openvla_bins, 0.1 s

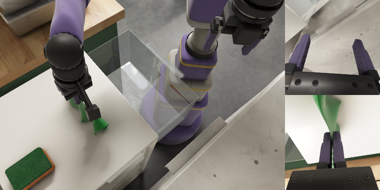R -161 9 532, -12 49 87, -75 52 -40, 2. L 170 -97 421, -4 43 90, 100 9 0, 68. Camera 1464, 5 -44 -90

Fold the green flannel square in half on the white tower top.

136 124 135 128 128 128 18 128 128 128 128 128 128 255
